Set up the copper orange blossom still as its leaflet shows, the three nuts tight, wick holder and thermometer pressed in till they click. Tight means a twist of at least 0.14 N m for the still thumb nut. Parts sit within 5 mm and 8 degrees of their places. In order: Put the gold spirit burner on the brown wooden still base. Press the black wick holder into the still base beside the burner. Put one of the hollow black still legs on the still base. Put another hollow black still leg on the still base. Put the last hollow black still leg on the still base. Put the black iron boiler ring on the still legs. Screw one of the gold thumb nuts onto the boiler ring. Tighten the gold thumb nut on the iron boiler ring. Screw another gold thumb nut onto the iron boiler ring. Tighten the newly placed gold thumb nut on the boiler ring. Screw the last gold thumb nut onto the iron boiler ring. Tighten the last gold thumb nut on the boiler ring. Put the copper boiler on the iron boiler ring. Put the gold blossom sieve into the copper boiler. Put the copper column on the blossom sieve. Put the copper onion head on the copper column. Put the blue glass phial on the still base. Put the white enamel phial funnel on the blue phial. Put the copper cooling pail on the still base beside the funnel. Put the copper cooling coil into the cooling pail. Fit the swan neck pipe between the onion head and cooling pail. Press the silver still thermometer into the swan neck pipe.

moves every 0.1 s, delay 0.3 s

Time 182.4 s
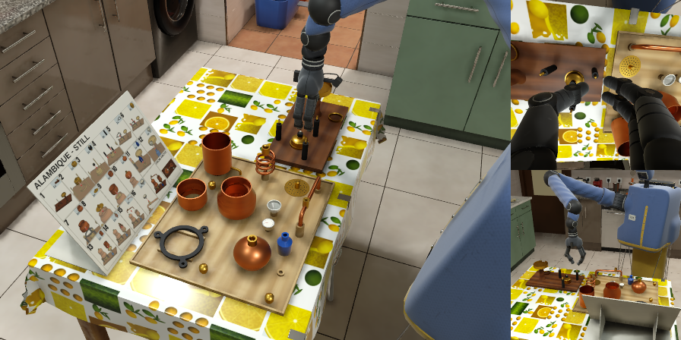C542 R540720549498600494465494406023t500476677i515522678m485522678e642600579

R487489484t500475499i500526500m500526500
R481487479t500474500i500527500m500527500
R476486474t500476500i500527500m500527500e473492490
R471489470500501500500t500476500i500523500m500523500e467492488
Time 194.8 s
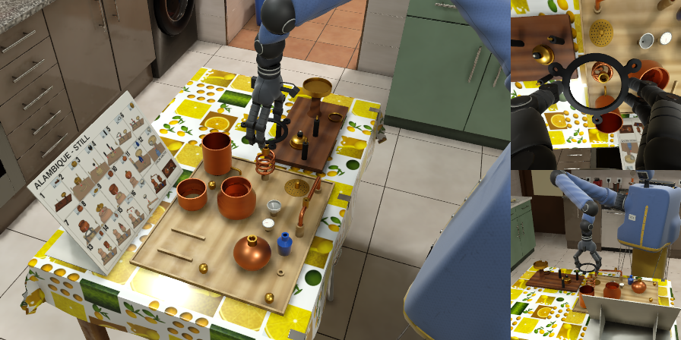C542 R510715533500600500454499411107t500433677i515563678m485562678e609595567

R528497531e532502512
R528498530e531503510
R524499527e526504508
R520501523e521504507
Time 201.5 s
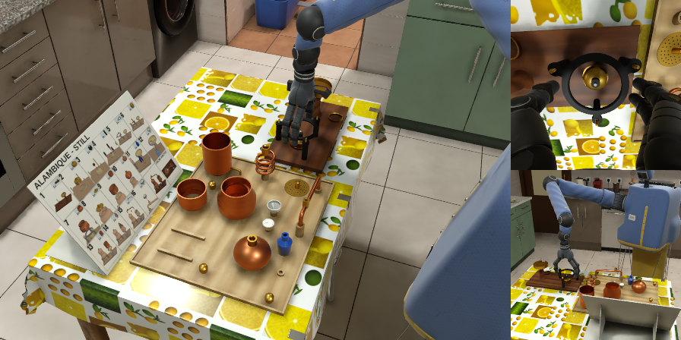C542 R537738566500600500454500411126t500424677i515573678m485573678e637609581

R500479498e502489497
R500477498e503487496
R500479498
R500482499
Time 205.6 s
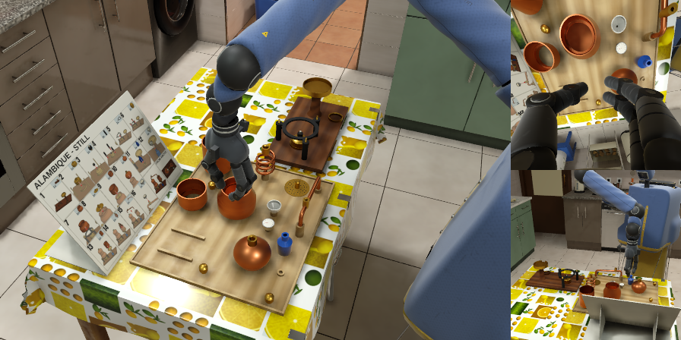C542 R484714471501600500583500444026t500475676i515524678m485524678e568585527

R481504466500485500500
R485508471500487501500
R489510478500489501500
R493512485500493501500
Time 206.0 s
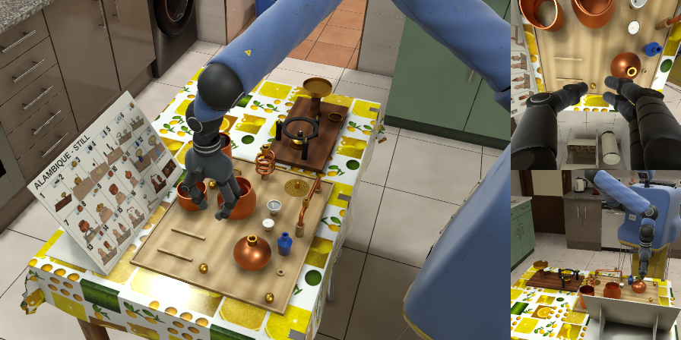C542 R475715455501600500594499466026t500475676i515524678m485524678e559584513

R495513489500497501500
R497516492
R498519494
R499521497
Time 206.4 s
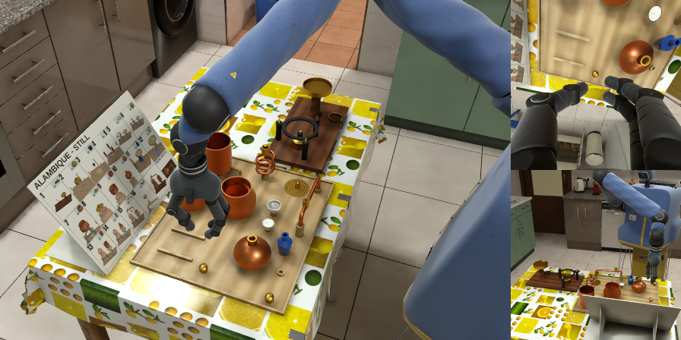C542 R469720445501600500598499482026t500475676i515524678m485524678e552587503

R499522498
R501523499e493515500
R502525500e493516501
R502523500e493517502
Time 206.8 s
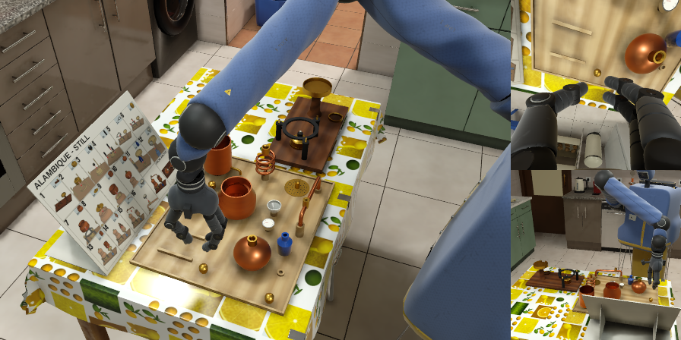C542 R468728442500600500599500483026t500475676i515524678m485524678e548593502

R501520499e494515501
R500515499
R501509500
hold
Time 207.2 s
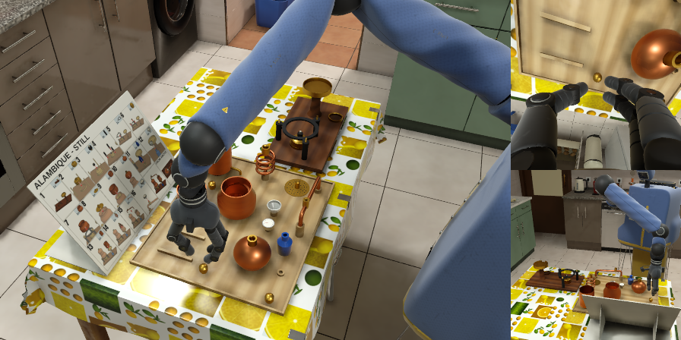C542 R468739442500600500599500483026t500475676i515524678m485524678e545600502

hold
hold
hold
hold
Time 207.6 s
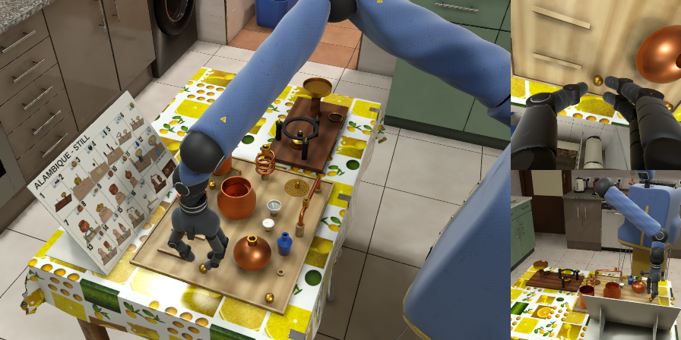C542 R468744442500600500599500483026t500475676i515524678m485524678e544603502

R501500500
hold
R501499500
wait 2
R500501500
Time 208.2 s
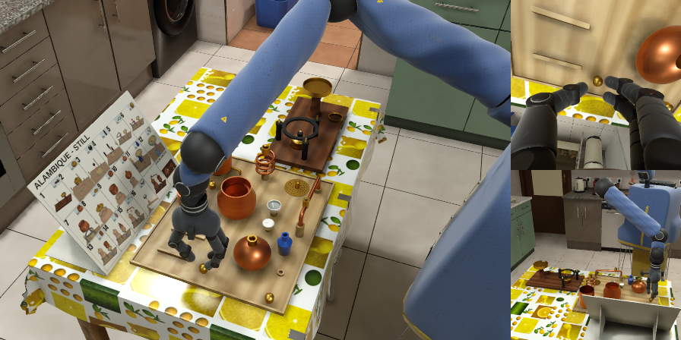C542 R468745443500600500599500483026t500475676i515524678m485524678e544603502

R500504500
R501507500
R502508500
R502508499
R501507499e497515507
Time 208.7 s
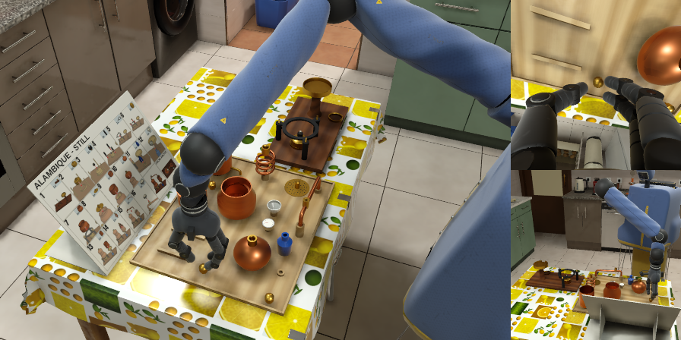C542 R468746443500600500599500483026t500475676i515524678m485524678e543604502

R501506500e497519510
R501506500e498517508
R501506500
R501506499
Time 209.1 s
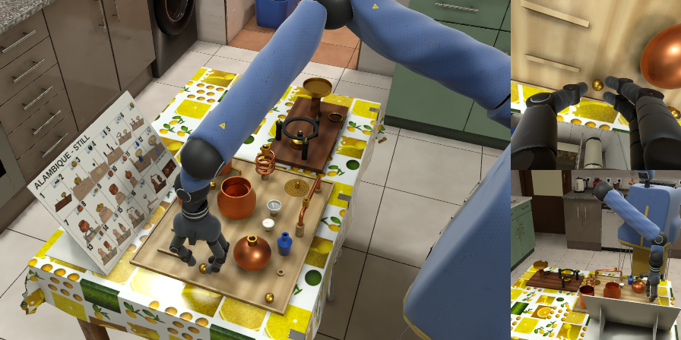C542 R468750443500600500599500483026t500475676i515524678m485524678e542608503

R501505499
R501504499
R500502500
hold
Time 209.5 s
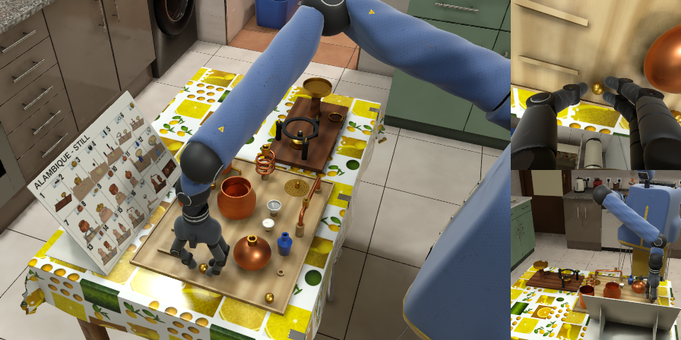C542 R468753443500600500599500483026t500475676i515524678m485524678e542613505

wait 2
Rt500504500i500495500m500495500
hold
Rt500504500i500495500m500495500
Rt500504500i500495500m500495500
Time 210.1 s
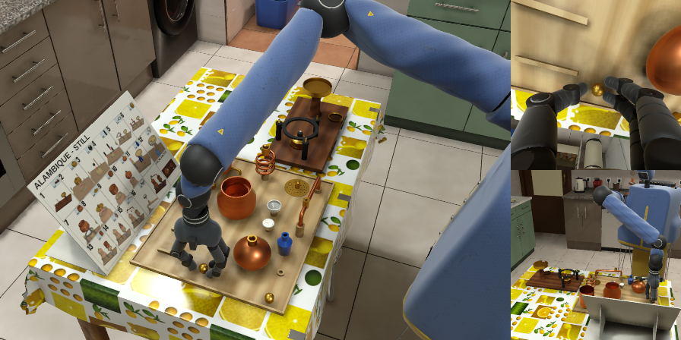C542 R468754443500600500599500483026t500475676i515524678m485524678e541614505

Rt500504500i500495500m500495500
Rt500504500i500495500m500495500
Rt500499500i500495500m500499500
Rt500501500i500499500m500498499
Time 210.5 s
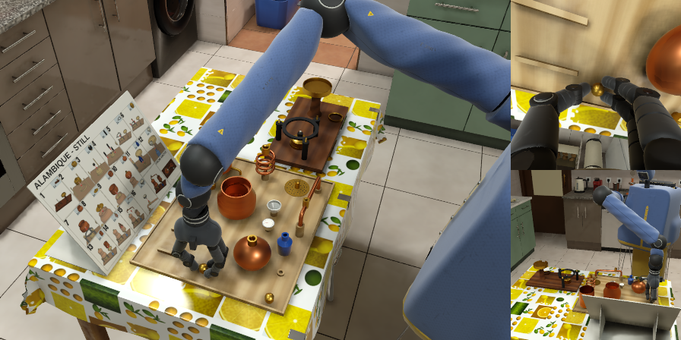C542 R468754443500600500599500483016t500480676i515518678m485518678e541614505

Rt500506498i500497498m500495498
Rt500511496i500495497m500492497
Rt500512495i500492497m500490496
hold
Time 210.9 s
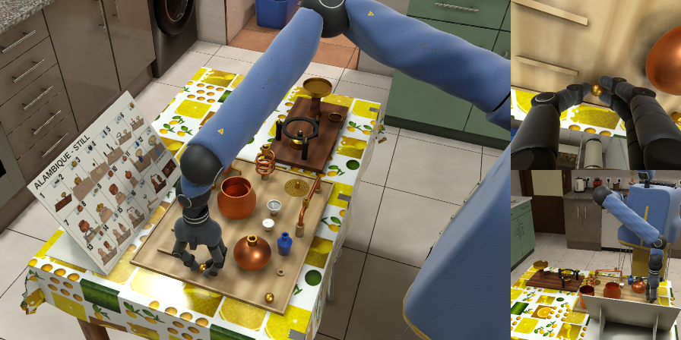C542 R468754443500600500599500483013t500480677i515514679m485516679e541614505

Rm500490496
hold
hold
R501495500
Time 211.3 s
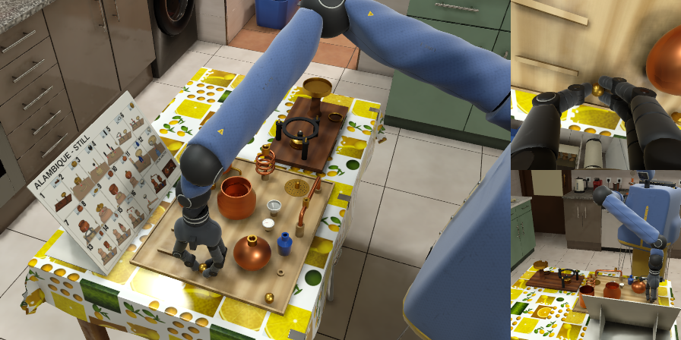C542 R468754443500600500599500483009t500483676i515513678m485516678e541614505

R501491500
R501484500
R501477499
R501470499
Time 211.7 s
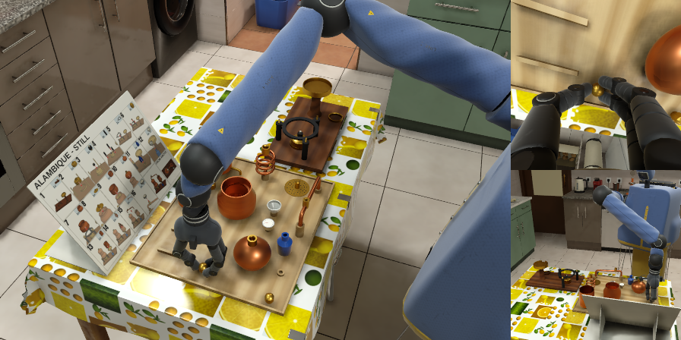C542 R468753443500600500599500483009t500483676i515513678m485516678e541613505

R501464499
R501460499
R501458499e510474498
R502460501e510475499
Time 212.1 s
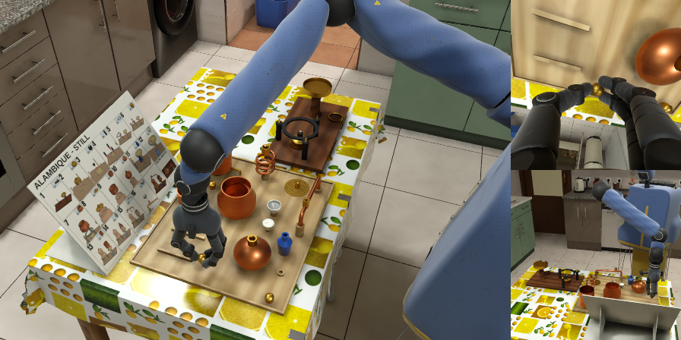C542 R468742443500600500599500483009t500483676i515513678m485516678e544607506

R504463503e511478502
R505468508
R506473513
R509479523
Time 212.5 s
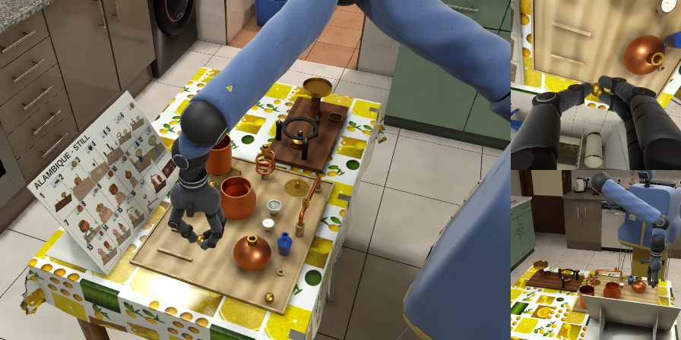C542 R469727443500600500599500483009t500483676i515513678m485515678e549596506

R513484532
R516491541
R519497547e524495532
R521499551e527495534
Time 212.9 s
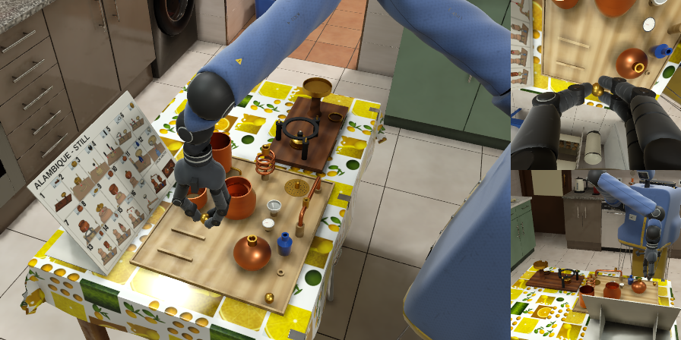C542 R472714452500600500599500483009t500483676i515513678m485515678e555588511

R521499550e527497533
R520499549e527499531
R519499548e526499529
R519500548e526499527
